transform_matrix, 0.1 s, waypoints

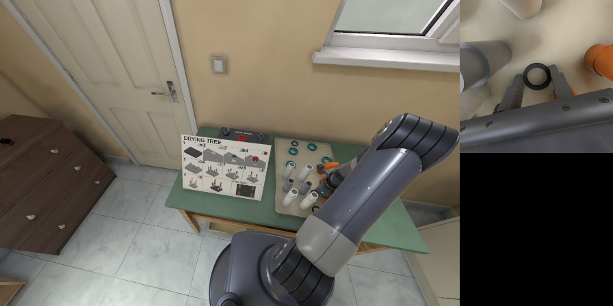R 436 -218 18, 9 11 -99, 77 -64 0, 42. Base. Head 10 51. Camera 17 165 769, 63 11 -77, 17 -99 0
matrix: 0.633 0.768 0.092 0.436 0.760 -0.640 0.110 -0.218 0.143 0.000 -0.990 0.018; gripper: 0.042
base: 0.000 0.000 0.000
head: 0.169 0.882

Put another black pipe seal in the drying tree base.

matrix: 0.633 0.768 0.094 0.435 0.761 -0.640 0.109 -0.217 0.144 0.003 -0.990 0.106; gripper: 0.037
base: 0.000 0.001 0.000
head: 0.155 0.880
